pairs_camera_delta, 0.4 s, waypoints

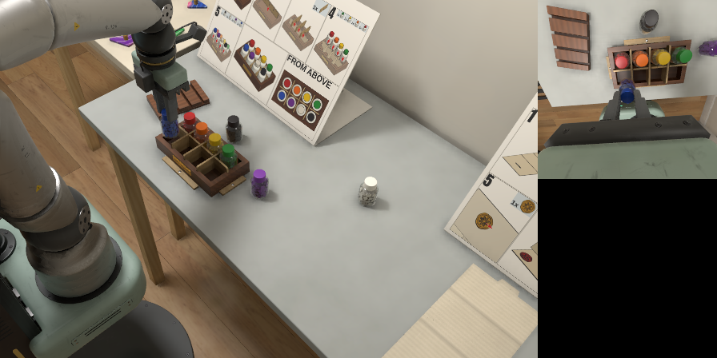R -200 -135 1030, -1 65 76, 68 56 -47, 23. Base. Camera 1624, 1 -64 -76

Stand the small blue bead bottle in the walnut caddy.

position x=+2 y=-3 z=+16 rotation rx=+0.5 ry=+0.1 rz=-0.1 grip=-22 | base forward=+0 left=+0 turn_left=+0.0
